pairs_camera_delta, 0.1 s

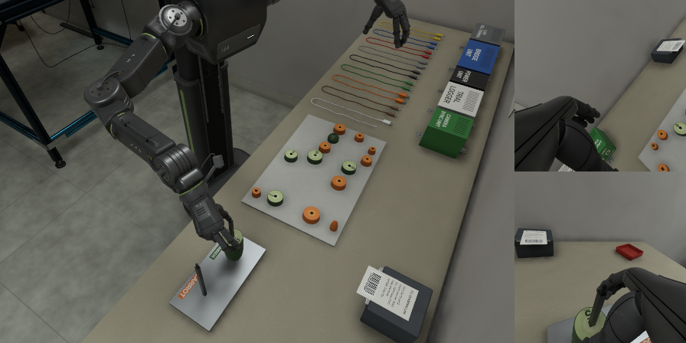R -61 139 812, 45 52 73, 23 72 -65, 65, tips 13 0 105, 20 78 106, 6 77 105, -8 34 54, -18 33 49. L 328 -353 929, 0 66 75, -71 -52 47, 81, tips 13 10 103, 18 -89 104, 3 -90 105, -11 -90 102, -24 -88 86. Base. Camera 828, 0 -67 -75

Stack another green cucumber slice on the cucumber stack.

R: position x=+1 y=-43 z=-46 rotation rx=+0.0 ry=-0.2 rz=-0.2 grip=+1 thumb thumb_x=+0 thumb_y=+0 thumb_z=+0 index index_x=+0 index_y=+0 index_z=+0 middle middle_x=+0 middle_y=+0 middle_z=+0 ring ring_x=+0 ring_y=+0 ring_z=+1 little little_x=+0 little_y=+0 little_z=+1 | L: position x=+0 y=+0 z=+0 rotation rx=-0.1 ry=+0.0 rz=+0.0 | base forward=+0 left=+0 turn_left=+0.0
